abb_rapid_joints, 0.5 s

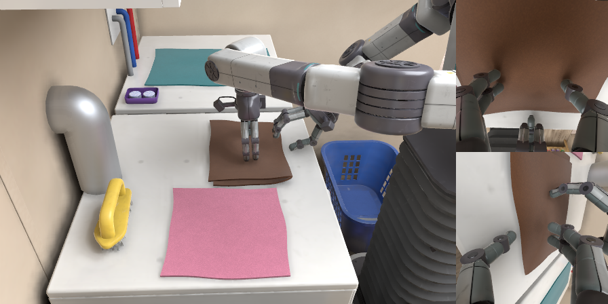R joints 36 38 -71 135 -6 -95 76, 488 -104 40, 72 -2 -70, 70 -2 72, 48, tips 0 -33 145, 12 32 147, -12 32 146. L joints 98 -4 -106 49 -77 81 -40, 581 -104 30, -7 1 -100, -3 -100 -1, 91, tips 0 54 146, 12 -56 146, -12 -53 147. Torso joints 233. Camera 663 720 631, -2 -79 -61, -100 3 0
T_ROB_R: MoveAbsJ [36.2,37.9,-71.2,134.6,-6.2,-94.6,75.7], vmax, fine, tool0;
T_ROB_R: g_MoveTo 47.9;
T_ROB_R: Set_thumb [0.0,-33.2,145.2];
T_ROB_R: Set_index [11.5,31.8,146.5];
T_ROB_R: Set_middle [-11.5,31.8,146.4];
T_ROB_L: MoveAbsJ [98.0,-4.2,-105.8,48.9,-77.1,81.0,-40.4], vmax, fine, tool0;
T_ROB_L: g_MoveTo 91.2;
T_ROB_L: Set_thumb [0.0,54.1,145.6];
T_ROB_L: Set_index [11.5,-55.7,146.4];
T_ROB_L: Set_middle [-11.5,-52.7,146.7];
Set_torso [232.9];

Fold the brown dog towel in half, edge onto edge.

T_ROB_R: g_MoveTo 48.0;
T_ROB_R: Set_thumb [0.0,-33.3,145.1];
T_ROB_R: Set_index [11.5,31.9,146.5];
T_ROB_R: Set_middle [-11.5,32.0,146.3];
T_ROB_L: MoveAbsJ [98.1,-4.1,-105.8,49.0,-77.0,81.1,-40.3], vmax, fine, tool0;
T_ROB_L: g_MoveTo 126.0;
T_ROB_L: Set_thumb [0.0,73.2,145.6];
T_ROB_L: Set_index [11.5,-73.9,146.4];
T_ROB_L: Set_middle [-11.5,-74.4,146.7];
